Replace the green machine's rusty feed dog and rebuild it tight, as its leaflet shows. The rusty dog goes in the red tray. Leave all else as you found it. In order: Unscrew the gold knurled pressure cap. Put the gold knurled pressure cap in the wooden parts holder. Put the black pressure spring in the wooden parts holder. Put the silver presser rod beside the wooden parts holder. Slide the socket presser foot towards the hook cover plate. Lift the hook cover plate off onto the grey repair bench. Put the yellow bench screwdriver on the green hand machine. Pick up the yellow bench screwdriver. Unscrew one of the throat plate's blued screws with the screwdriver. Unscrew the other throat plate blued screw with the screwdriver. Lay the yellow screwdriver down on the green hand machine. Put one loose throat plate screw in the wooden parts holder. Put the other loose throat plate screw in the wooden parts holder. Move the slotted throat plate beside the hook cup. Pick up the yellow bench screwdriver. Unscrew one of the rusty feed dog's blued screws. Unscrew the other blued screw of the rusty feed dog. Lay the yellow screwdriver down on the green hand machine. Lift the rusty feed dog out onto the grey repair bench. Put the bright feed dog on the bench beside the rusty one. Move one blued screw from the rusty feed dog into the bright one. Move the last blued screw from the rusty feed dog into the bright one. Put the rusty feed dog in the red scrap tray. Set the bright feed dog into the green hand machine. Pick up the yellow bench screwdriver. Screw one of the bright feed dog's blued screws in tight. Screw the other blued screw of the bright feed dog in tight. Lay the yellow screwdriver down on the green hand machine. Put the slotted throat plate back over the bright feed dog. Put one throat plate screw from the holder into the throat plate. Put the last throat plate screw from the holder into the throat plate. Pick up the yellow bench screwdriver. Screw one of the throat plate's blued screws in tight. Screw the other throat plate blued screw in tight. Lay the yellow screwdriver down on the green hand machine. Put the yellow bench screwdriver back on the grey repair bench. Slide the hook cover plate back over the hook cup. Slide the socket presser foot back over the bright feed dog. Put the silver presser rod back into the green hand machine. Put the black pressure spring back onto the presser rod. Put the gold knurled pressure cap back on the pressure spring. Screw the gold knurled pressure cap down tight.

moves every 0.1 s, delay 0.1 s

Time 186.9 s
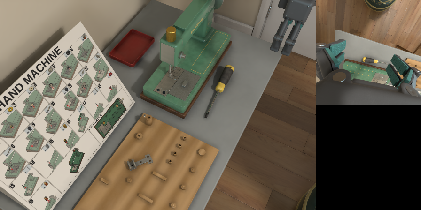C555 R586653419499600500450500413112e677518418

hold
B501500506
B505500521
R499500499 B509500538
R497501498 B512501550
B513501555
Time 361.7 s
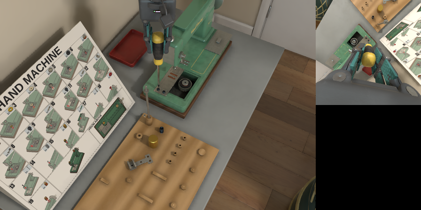C555 R499644406500600500403500523028e607592458

R500499500500550499500
R500499499500550500500
R501500499500550500500
R501500499500550500500
R500499499500550500500
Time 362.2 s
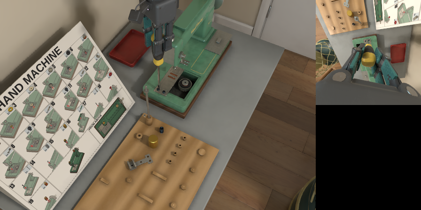C555 R499644406500600500464500593028e608587456

R500499500500550500500
R501499500500550499500
R501499500500551499500
R500499500500550500500
R500500499500550500500
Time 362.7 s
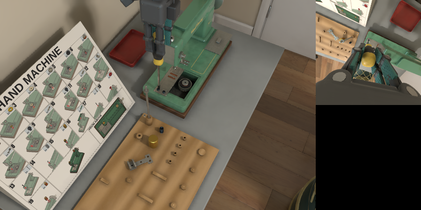C555 R499644406500600499557500582028e609581453

R500499499500545500500
R500499499500537499500
R500499499500527500500
R500500500500517500500
R501499500500508500500
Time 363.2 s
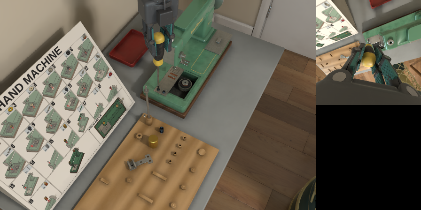C555 R499644405500600499594501533028e610578451

hold
hold
R500500500500502500500
R500500501500514500500
R500500501500526499500
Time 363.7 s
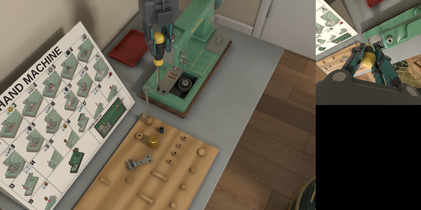C555 R499644406500600499598501522028e610577451

R500500500500530499500
R500501500501531500500
R500500500501531500500
R500499500500530500500
R500500499500522500500
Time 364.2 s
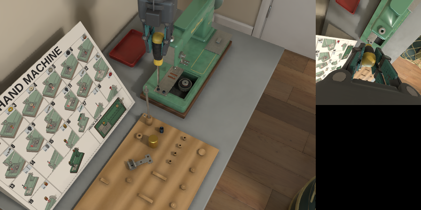C555 R499644406500600500593500464028e611573448

R500501500500512500500
R500501500500505500500
R501501500500500500500
R501502500500491500500
R500502500500480500500
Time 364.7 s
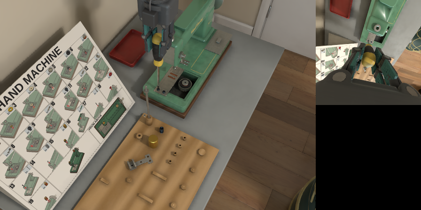C555 R499645406500600500591500458028e611573447

R500502500500465500500
R500502500500454500500
R500502500500450500500
R500502500499449500500
R500502500499448500500
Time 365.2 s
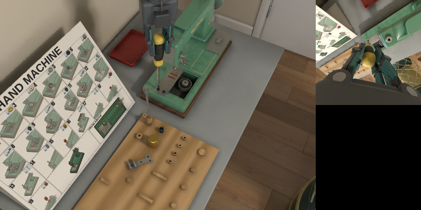C555 R499645406500600500592500539028e609578451

R500502500499448500500
R500502500499448500500
R500502499499448500500
R500502499499448500500
R500502500499448500500
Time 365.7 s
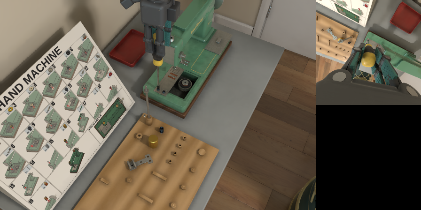C555 R499645406500600500518500598028e608585455

R500502500499449500500
R500502500499448500500
R500502499499448500500
R500502499500448500500
R500502499500448500500
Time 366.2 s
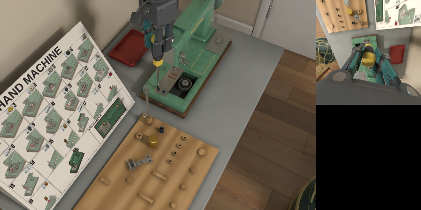C555 R498645406500600501428499569028e607590457

R500502500499448500500
R501502500499448500500
R501501500500448500500
R500501499500448499500
R500502499500449499500
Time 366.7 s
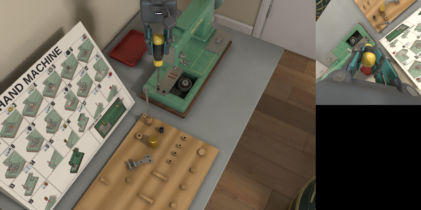C555 R498645406500600501403500477028e606594459

R500501500500453500500
R500498500500475500500
R500496500500497499500
R500495500
R500496501500502500500
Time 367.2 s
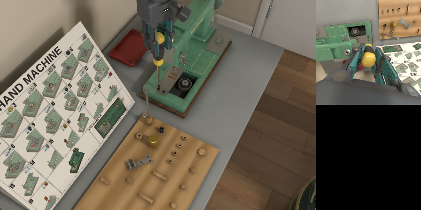C555 R498644406500600500419501442028e606596458

hold
hold
hold
R500500499500522500500
R501500499500544500500
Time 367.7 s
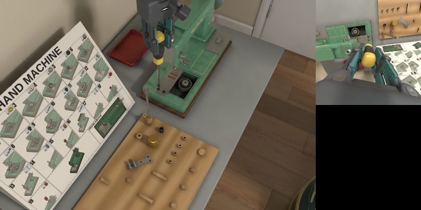C555 R498644406500600500411500455027e606595458

R501499499500550500500
R501499500500551500500
R501500500500551499500
R500500499500552499500
R500499499500551500500
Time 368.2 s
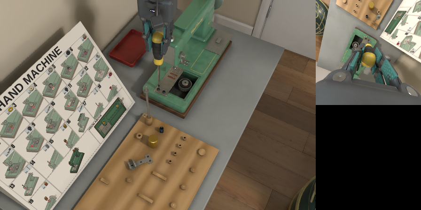C555 R499644406501600500413501549027e607591457

R501499499500551500500
R501500499500551500500
R500500499500551500500
R500499498500551500500
R501499499500552499500
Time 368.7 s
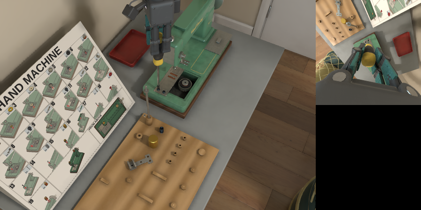C555 R499644406500600500493500600027e608586455

R500500500500552499500
R499500500500551500500
R500500499500551500500
R500499499500551500500
R500499499500551500500
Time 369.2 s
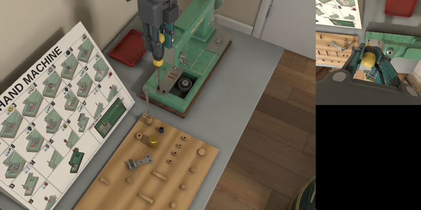C555 R499644406500600499580501560027e609580453

R500500499500551499500
R500500500500543499500
R500499500500533500500
R500499500500522500500
R500499500501513500500
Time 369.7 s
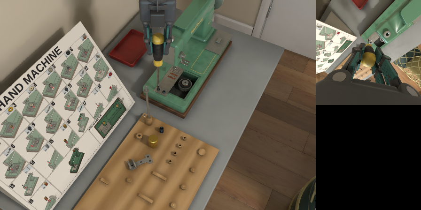C555 R498644406500600499600500492027e610576449

R500501499
R500502499500500500500
R500502500500491500500
R500502500500480500500
R501502500500470500500
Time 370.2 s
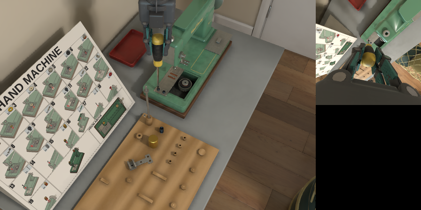C555 R498645406500600500600500502027e610576450

R501502500500462500500
R501502500499458500500
R500501501499461500500
R500499500
R500496499500498500500
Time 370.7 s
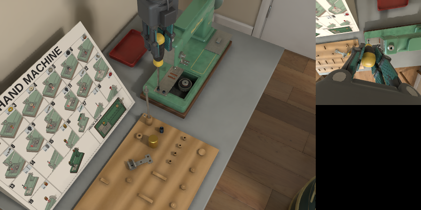C555 R499645406500600499580500560027e609581453

R501495498500503500500
hold
R501499500
R500499500
hold
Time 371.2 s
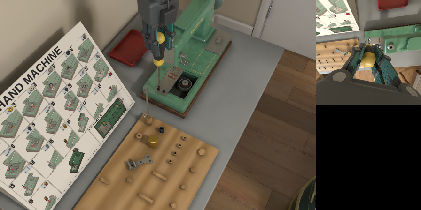C555 R499644405500600499581500558027e609580452

hold
R505496498500492500500
R511491496500483500500
R516490495500475500500
R519493494500469500500
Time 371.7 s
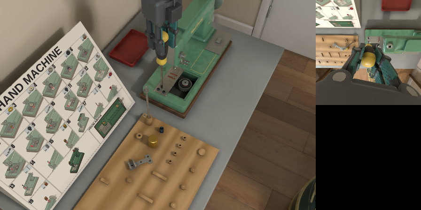C555 R503641404500600500565500576027e611578455

R519495495500467500500
R521496496500466500500
R524495500501466501500
R527496505502466501500
R530497511502466501500
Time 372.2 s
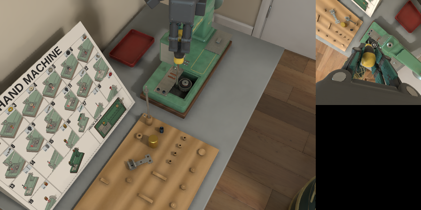C555 R516639403498600502505498600027e618577466

R532499516503467502500
R533499518504467502500
R534499517505467503500
R536503518509469506500
R539509519513472510500
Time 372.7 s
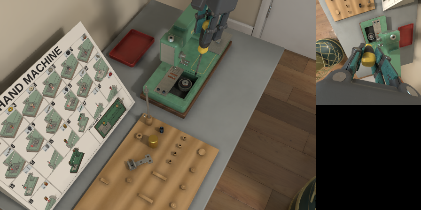C555 R534639413488599509446486583027e633575484

R540514518517477514500
R539517517520481517500
R536521517521483520500e532495522
R529524516520486521500e524499517
R514532514519491522500e507490498
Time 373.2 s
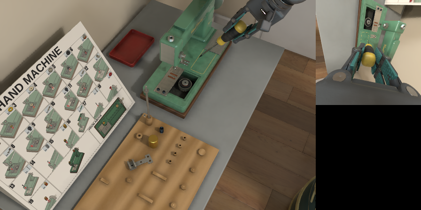C555 R554650423449580532434439545027e652572497

R499539511518496524500e486480476
R491543508517499525500e466482460
R489543508516500525500e451503460
R489545508515501525500
R490547506514501524500
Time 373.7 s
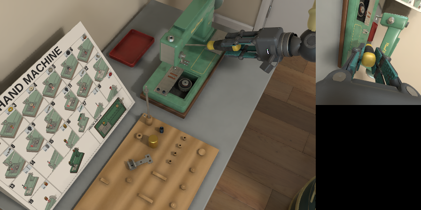C555 R551673428419535548470406517027e633572481

R493542502512501521500
R496531499509500516500
R498520500505500509500
R499513501502501504519
R500506500
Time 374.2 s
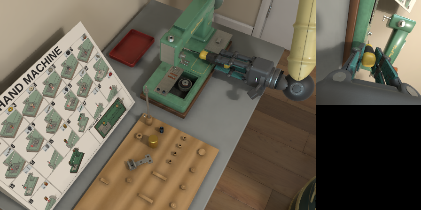C555 R549689429414507551494400504029e615591472

R500502499
hold
hold
hold
R509499494
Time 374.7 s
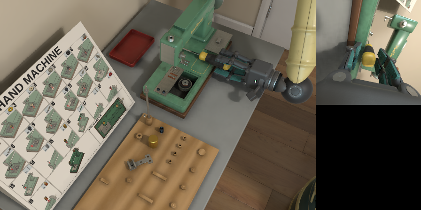C555 R549689429414507551494400504047e615591472

R519498488
R526497482501499497500
R525495478502498493496
R510490476504495483500
R495487476505493473496
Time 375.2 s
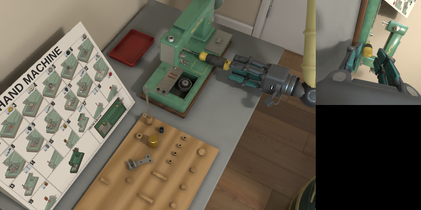C555 R559687419414517548481402500043e615585468

R488485476506491469500
R487485476506490468497
R485486477505489468500
R483487478504487469500
R479488479503485470500e519469490
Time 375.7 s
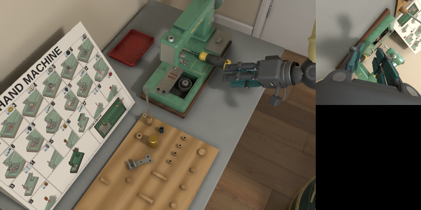C555 R551680406429560537431430480036e627560461

R476490482502483471497e514470480
R475493486501482476500e510467468
R476495488500483480500e505472464
R476496490500484482500e500485473
R475496492499484483500e494504496
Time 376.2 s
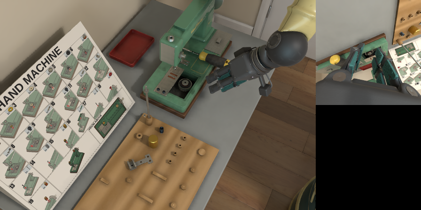C555 R538676398453586520418466454033e630545446

R476497493499484484500e487528524
R476497493499484484497e481544537
R474499494499483482500e476548527
R470499493499481481500
R464501499499482482500
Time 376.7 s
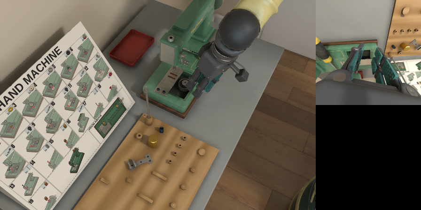C555 R523675394480598508430491429030e619566457

R459505510498484485500
R457509520498487490500
R458511525498491495500
R460511525499493497500
R464511524499494497500e483530487
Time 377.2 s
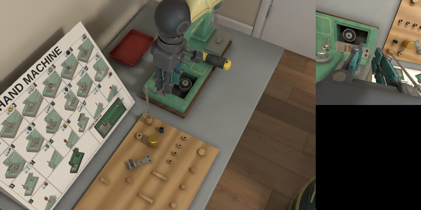C555 R501679404498600501446500416030e606590454

R476513516
R489515507501499500500
R498509502
R500503500
hold
